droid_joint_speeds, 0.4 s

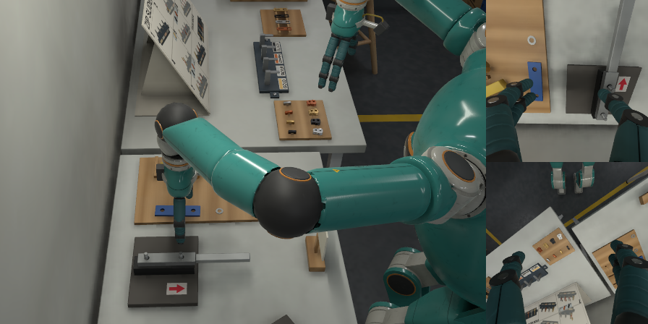R joints 126 50 -50 113 116 -111 10, 368 -53 242, 0 0 -100, 0 100 0, 126, tips 0 -75 146, 12 74 147, -12 74 147. L joints 141 88 -118 99 -71 75 151, 519 358 82, 0 0 -100, -49 87 0, 98, tips 0 57 146, 12 -59 147, -12 -57 147. Torso joints 363. Camera 79 996 971, 32 -65 -69, -88 -47 3

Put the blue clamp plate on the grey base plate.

[0.00, 0.00, 0.00, 0.00, 0.00, 0.00, 0.00, 0.00, 0.000, 0.000, 0.000, 0.000, 0.000, 0.000, 0.000, 0.000, 0.000, -0.07, -0.15, 0.02, -0.09, 0.03, -0.07, 0.03, 0.35, 0.000, -0.016, 0.000, 0.000, 0.013, 0.000, 0.000, 0.015, 0.000, 0.000]
